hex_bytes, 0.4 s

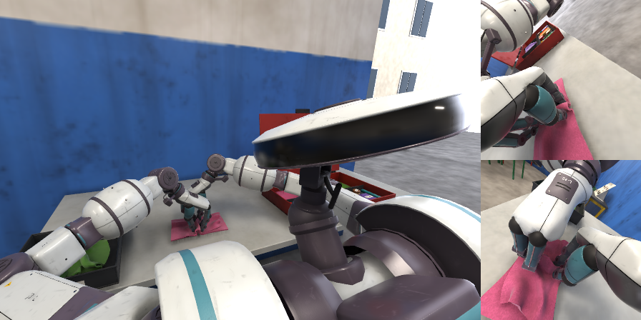R -188 514 876, 0 100 -4, -92 -1 -40, 1, tips 25 39 154, 35 61 154, 5 61 154. L -154 514 800, -1 100 9, -91 2 -41, 8, tips 20 -41 154, 30 -68 155, 5 -69 155. Base. Camera 1361, 1 28 96, 100 -2 0

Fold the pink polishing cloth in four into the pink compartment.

8017FB79D800800800FFF8018197F18008008008077F07F97F480979C800800800FEB800800800800800800800800800800800800
